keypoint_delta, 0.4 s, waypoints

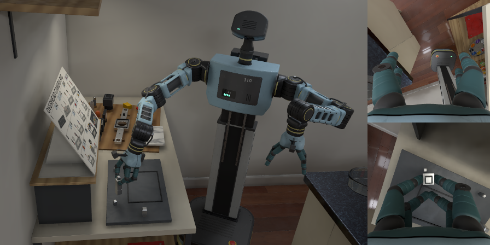R -163 857 1117, -29 94 -17, -55 -2 84, 13, tips 19 -15 130, 19 14 130, -19 5 127, -19 -5 128. L 441 694 1070, 0 100 0, -95 0 31, 112, tips 19 66 131, 19 -66 131, -19 -66 131, -19 66 131. Base. Camera 978, 4 46 89, 100 -9 0

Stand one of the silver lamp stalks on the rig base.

R492512485491498508505499486t500523489i500463476m500475482r500526481 L500500499501500501501501501 B500500500
